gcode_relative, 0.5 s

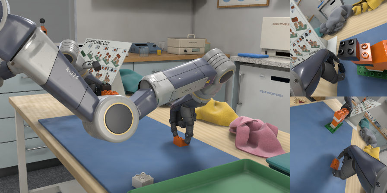R 578 -131 35, 0 0 -100, 3 100 0, 25, tips 15 19 125, 15 75 126, 7 43 75, -10 40 66, -21 39 59. L 486 277 34, 0 0 -100, -90 -44 0, 26, tips 15 -18 124, 15 -75 125, 6 -44 74, -10 -40 66, -21 -39 60. Base. Camera 44 -829 338, 50 84 -22, 86 -51 2

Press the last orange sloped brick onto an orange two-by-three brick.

T1 G91 G1 X0.4 Y-0.1 Z-5.9 A0.1 B-0.1 C0.4 S25.3
T2 G91 G1 X0.4 Y0.0 Z-5.8 A0.0 B0.0 C0.0 S25.5
